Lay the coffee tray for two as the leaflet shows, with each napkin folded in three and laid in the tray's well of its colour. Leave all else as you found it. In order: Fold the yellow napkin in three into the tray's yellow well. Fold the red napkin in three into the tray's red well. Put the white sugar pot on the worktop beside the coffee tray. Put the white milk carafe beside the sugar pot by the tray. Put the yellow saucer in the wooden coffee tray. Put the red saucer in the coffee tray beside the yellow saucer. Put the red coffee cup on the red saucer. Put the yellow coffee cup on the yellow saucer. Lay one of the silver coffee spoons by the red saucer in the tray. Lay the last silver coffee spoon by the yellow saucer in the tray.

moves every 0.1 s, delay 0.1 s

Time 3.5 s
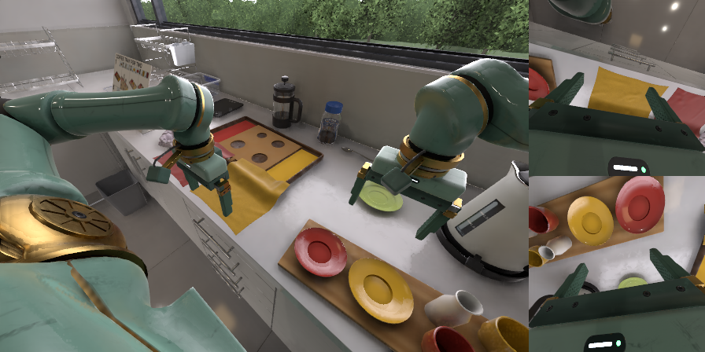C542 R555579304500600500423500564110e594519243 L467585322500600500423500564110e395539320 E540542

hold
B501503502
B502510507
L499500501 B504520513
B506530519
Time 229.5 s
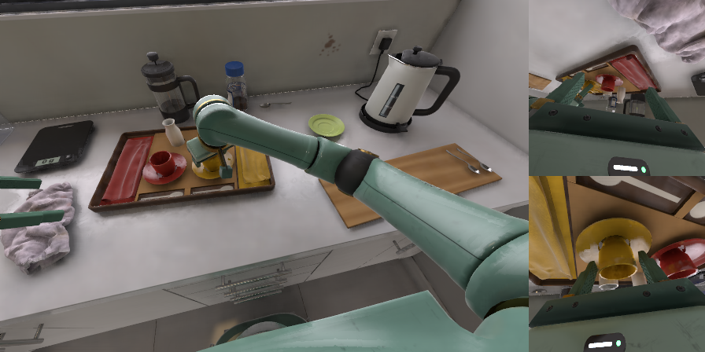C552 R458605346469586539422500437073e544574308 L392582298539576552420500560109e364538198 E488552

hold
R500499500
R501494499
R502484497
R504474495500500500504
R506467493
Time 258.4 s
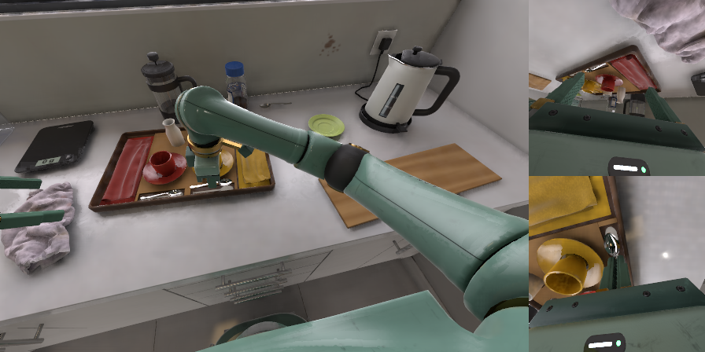C552 R464606322488599498515500401004e538571308 L392583298539576552420500560109e364538198 E488552

hold
hold
R500501500
R500502500
R500504500
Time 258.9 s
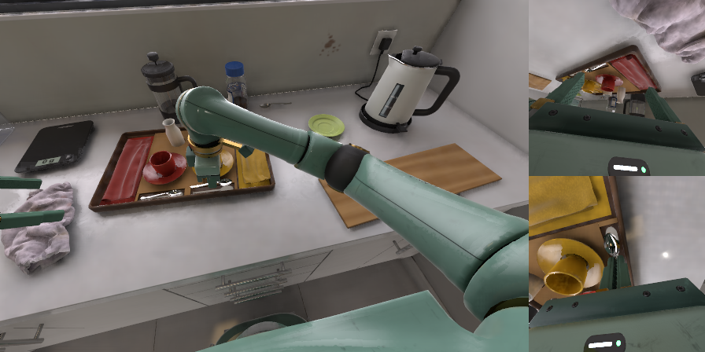C552 R464606323488599498515500401004e539571308 L392583298539576552420500560109e364538198 E488552

R500505500
R500506499
R500506499
R500506499
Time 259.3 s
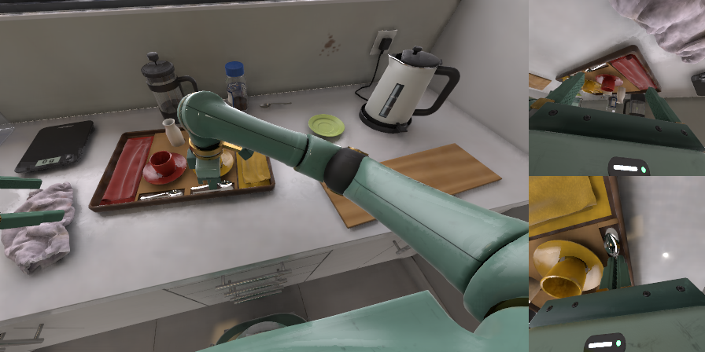C552 R464609323488599498515500401004e538573308 L392583298539576552420500560109e364538198 E488552

R500506499
R500506500
R500505500
R501504500
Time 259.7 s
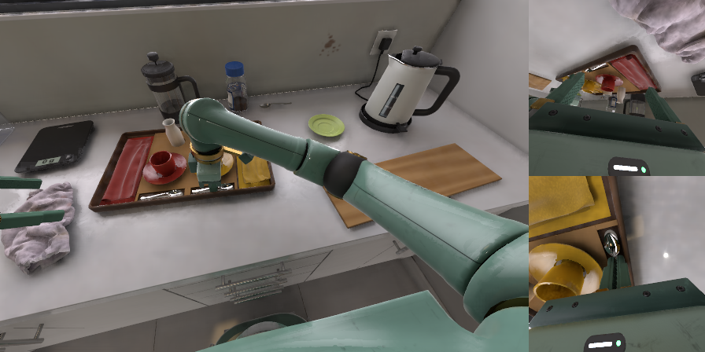C552 R464611322488599498515500401004e538574307 L392583298539576552420500560109e364538198 E488552

R501502500
hold
hold
R500501500500500500514
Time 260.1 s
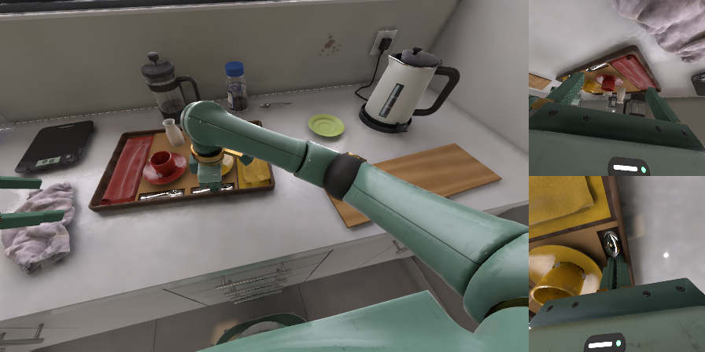C552 R464612323488599498515500401004e538575306 L392583298539576552420500560109e364538199 E488552

R500501500500500500505
hold
hold
R500499500
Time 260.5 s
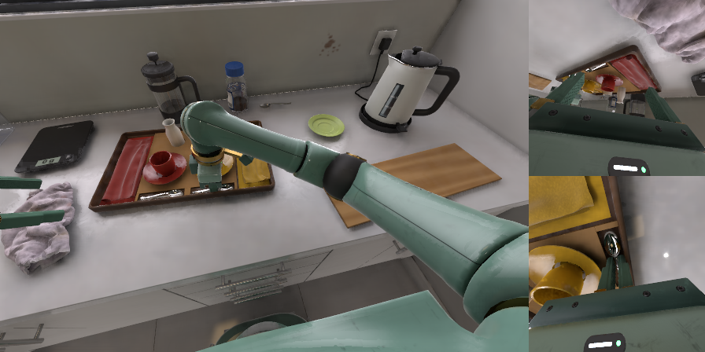C552 R464612323488599498515500401007e538575306 L392583298539576552420500560109e364538198 E488552

R500497500
R500494500
R500492500
R501489499
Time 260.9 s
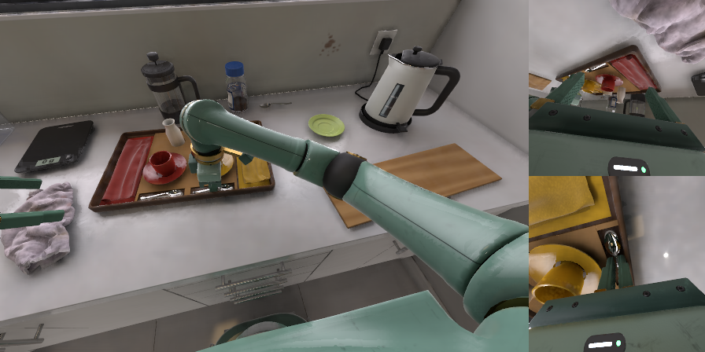C552 R464611323488599498515500401007e538574307 L392583298539576551420500560109e364538198 E488552

R501485498
R503482499
R505481499
R510477500e508488507
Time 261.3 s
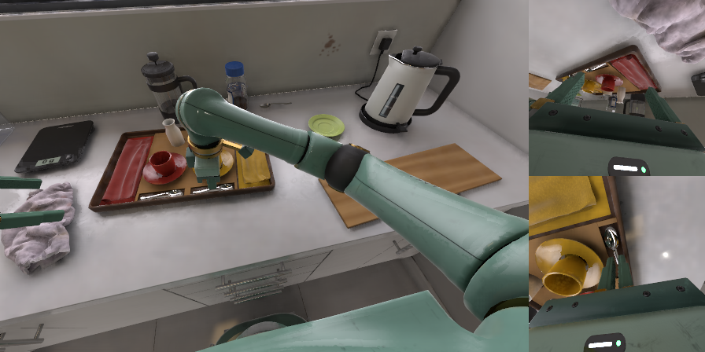C552 R465606322488599498515500401007e539571309 L392583298539576552420500560109e364538198 E488552

R516471500
R522468501500503500510
R526470500500506500500
R530473500500510500515
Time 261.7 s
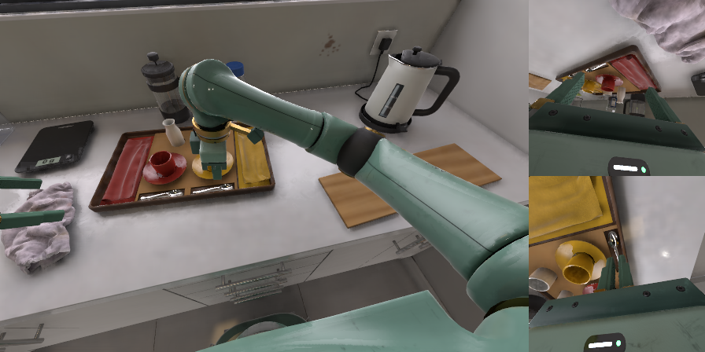C552 R471594323487599499514501401017e545563313 L392583298539576552420500560109e364538199 E488552

R535476500499513500500
R539478499499514500515e539481506
R542480499499514500500e541483503
R544482499499514500515e543483499
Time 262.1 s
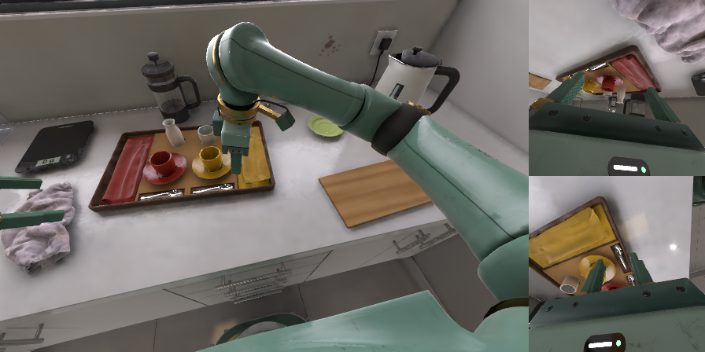C552 R485584323487599501496501400047e560554317 L392583298539576552420500560109e364538198 E488552

R546485499499514500500e546484495
R547489499500514500513e547487491
R547492499500513500500e546490488
R546494499499512500510e544492485
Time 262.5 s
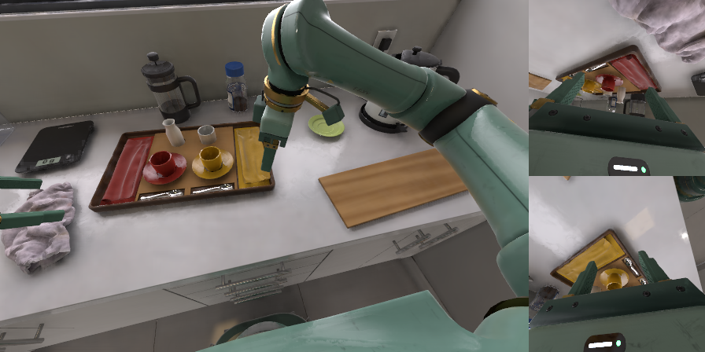C552 R504578323486599504476501403075e579548315 L392583298539576552420500560109e364538199 E488552

R546495500499511499500e542494483
R546496501499511499511
R545496502500511499500
R544496502500510500510
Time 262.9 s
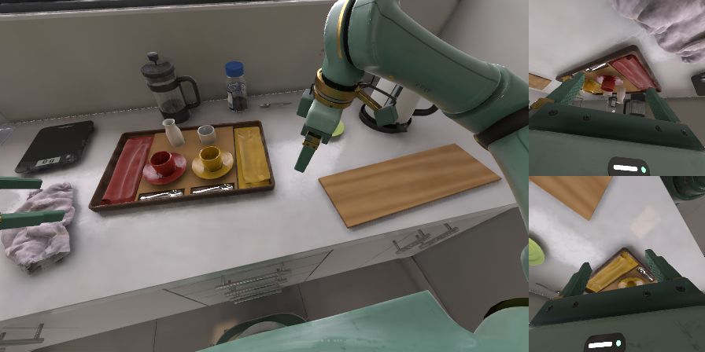C552 R523575322487599506460500408096e597545308 L392583298539576551420500560109e364538198 E488552

R543497502500509500500
R537499501499508499504
R528500501499506499500
R517500501500504500500
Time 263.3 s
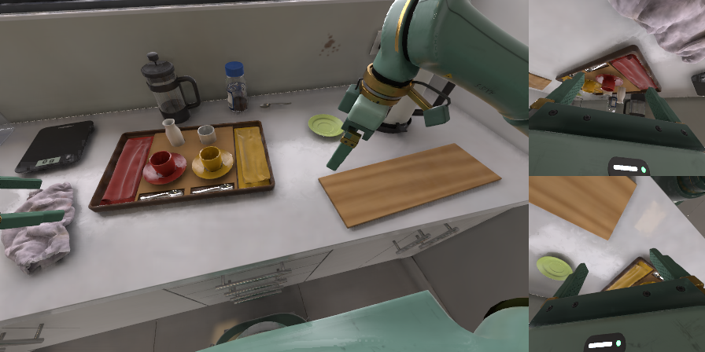C552 R541574323488599508448500415110e612543297 L392583298539576552420500560109e363538199 E488552

hold
hold
R500500500
hold
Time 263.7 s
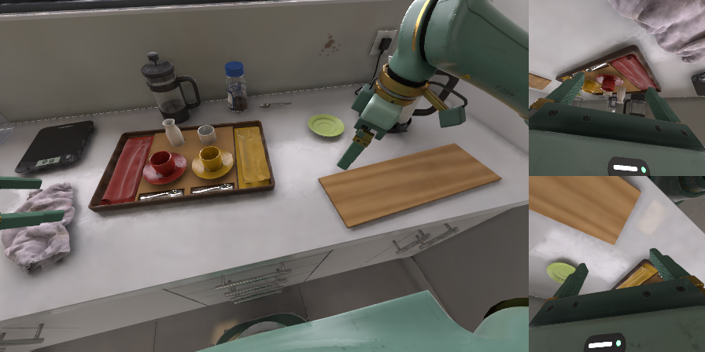C552 R545574324488599508445500417110e615543294 L392583298539576552420500560109e363538198 E488552

hold
hold
hold
hold
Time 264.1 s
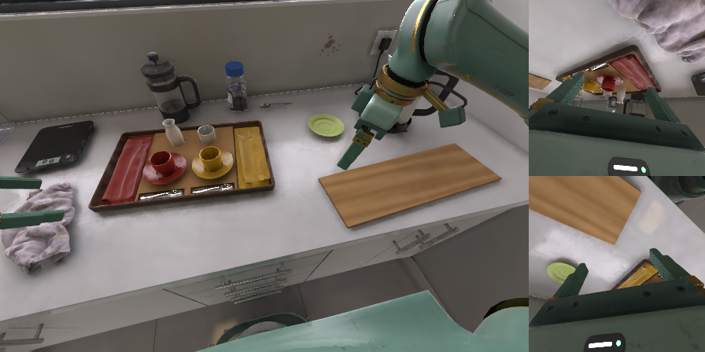C552 R545574324488599508445500417110e615543294 L392583298539576552420500560109e363538199 E488552

hold
hold
hold
hold
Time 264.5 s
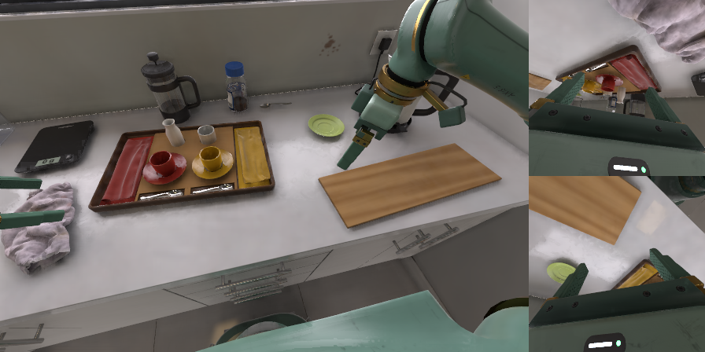C552 R545574324488599508445500417110e615543294 L392583298539576552420500560109e364538199 E488552

done
